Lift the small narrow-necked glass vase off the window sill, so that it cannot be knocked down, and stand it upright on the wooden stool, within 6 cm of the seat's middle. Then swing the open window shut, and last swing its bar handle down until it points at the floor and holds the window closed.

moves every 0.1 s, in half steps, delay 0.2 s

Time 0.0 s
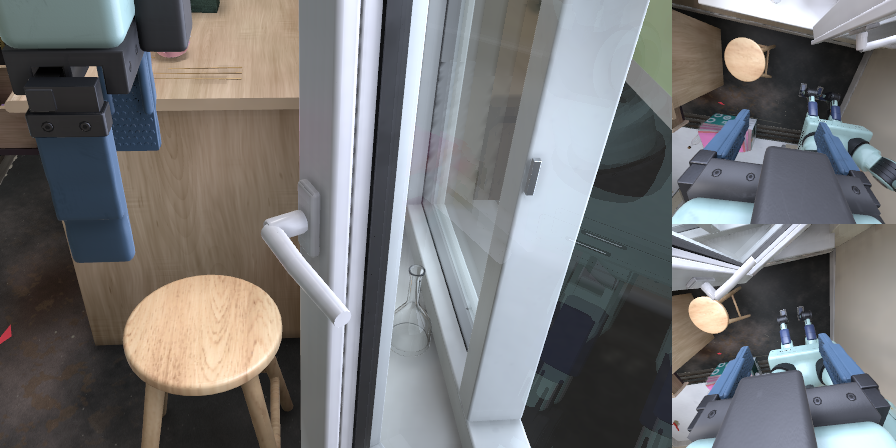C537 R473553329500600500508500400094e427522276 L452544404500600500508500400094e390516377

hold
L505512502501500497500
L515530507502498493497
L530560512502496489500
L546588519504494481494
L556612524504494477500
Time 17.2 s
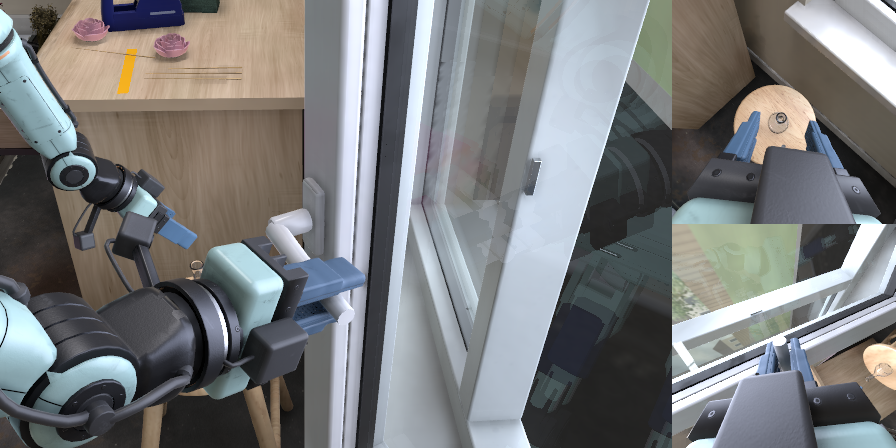C537 R506590352568533566470594484020e425521275 L441671473549579538561500421066e396557423

R636496547499546498500
R622496535499542498500
R604496525499536498500
R574496515501526497500
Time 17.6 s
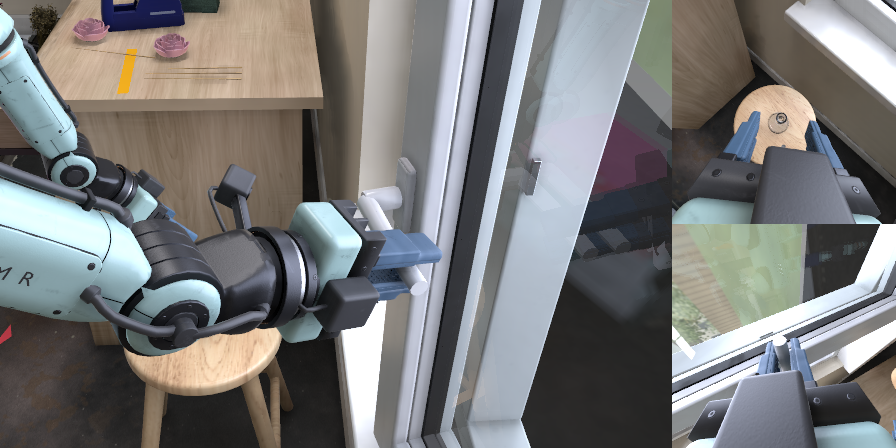C537 R524590360580534550466594490020e426527295 L441672473549579537561500421066e396557423

R549496509501518497500
R529496504
R520496503500508500500
R516496502500506500500
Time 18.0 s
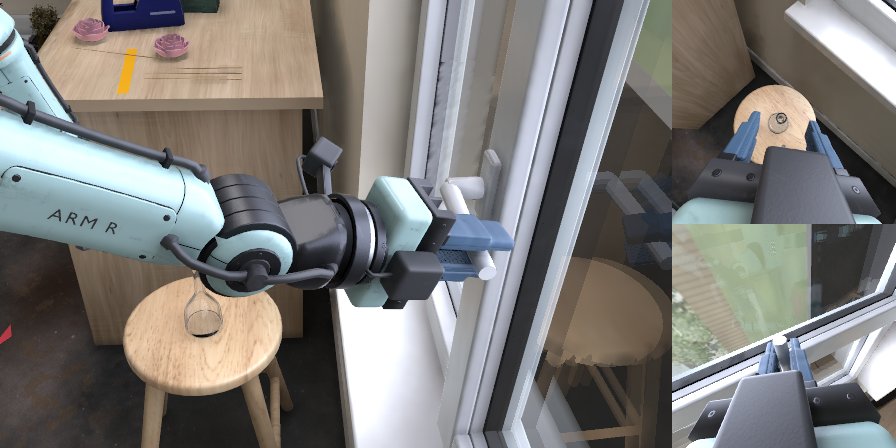C537 R538590364587533537466594496020e426538312 L441672473549579537561500421066e396557423

R516496502500506500500
L500500500
hold
R514496503
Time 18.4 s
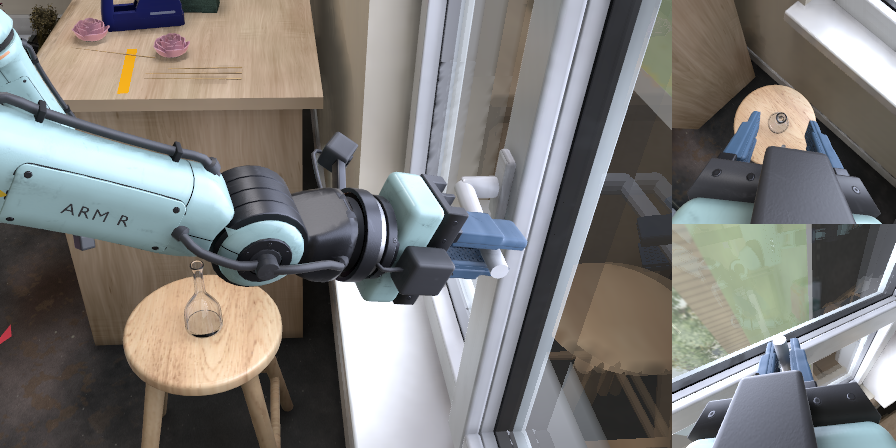C537 R540590364588533533465594497020e426541316 L441671473549579538561500421066e396557423

hold
hold
hold
R510514505515500501500
R508530505533500502500
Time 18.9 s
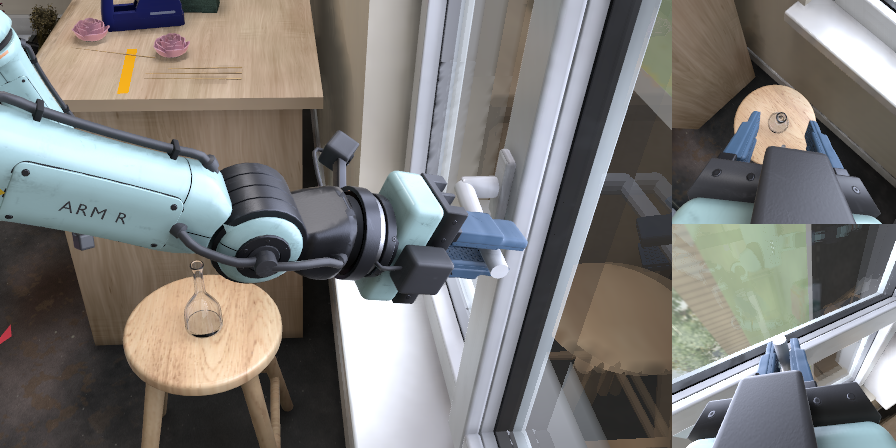C537 R540590364589534532465594498019e425542317 L441671473549579538561500421066e396557423

R507552512557500504500e573502440
R508576521574500508500e592522437
R505588530586500512500e598540443
R506586538585498515500e589558464
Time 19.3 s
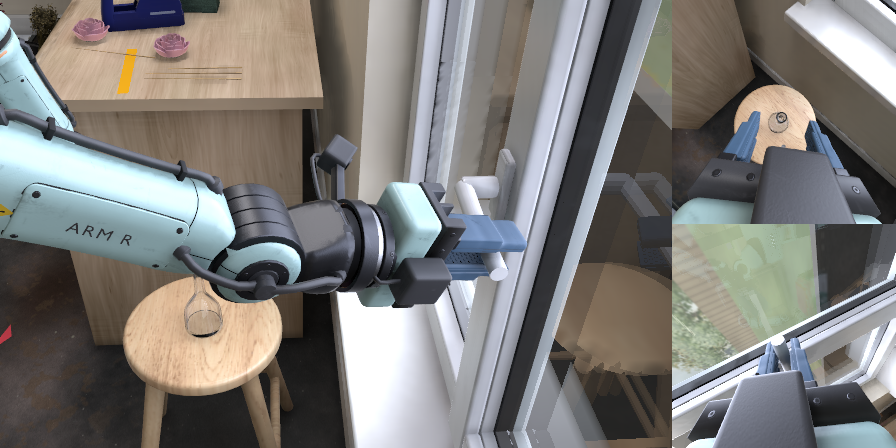C537 R540591365589527537467594512020e429540313 L441671473549579538561500421066e396557423

R504578545582498514500
R503570552580496514500
R503566559580496512500
R503560565580496512500
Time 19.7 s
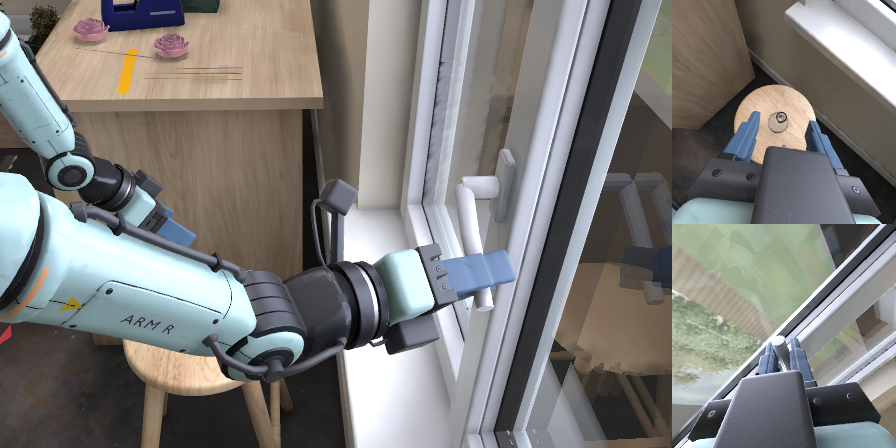C537 R539599368588512546464579549020e441545305 L441671472549579538561500421066e396558423

R502552572579496511500
R501546575577496511500e534602532
R500538579576494509500e526606539
R499530582576494509500
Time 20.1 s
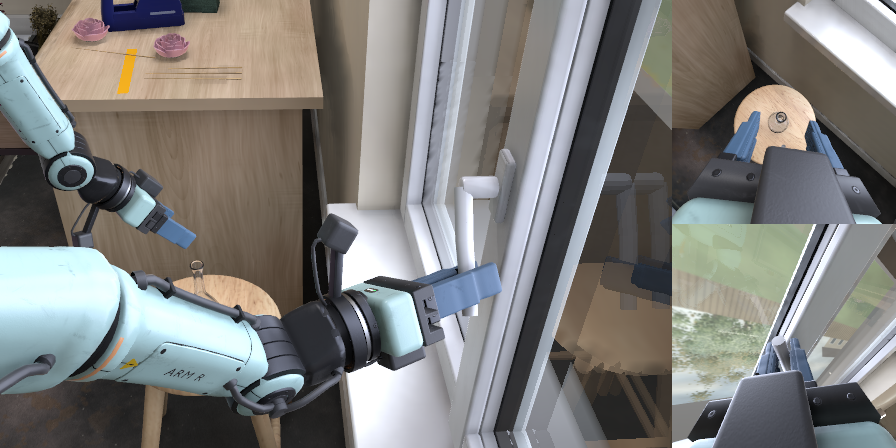C537 R539605374588496547462552576020e449556306 L441671472549579538561500421066e396557423

R499522582574494508500
R498514580569494508500
R499508571558494506500
R499504560546494504500
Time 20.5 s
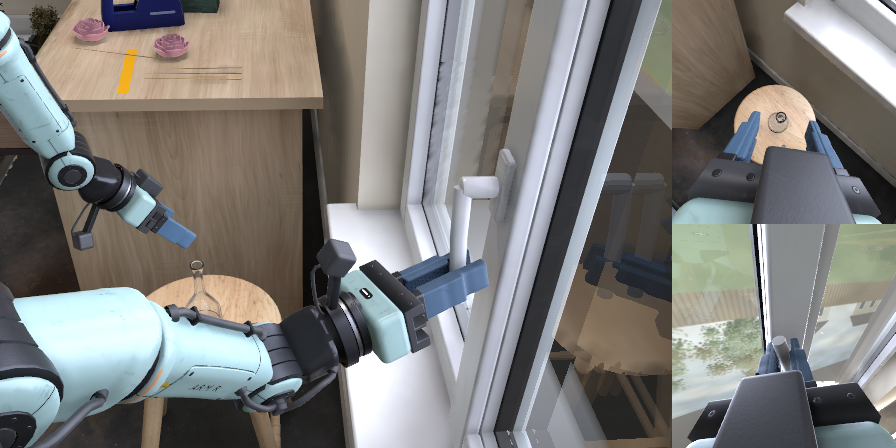C537 R538609382588481543460517590019e453570311 L441671472549579538561500421066e396557423

R500504549531494503500
R501502542520494501500
R501502536511494502500
hold
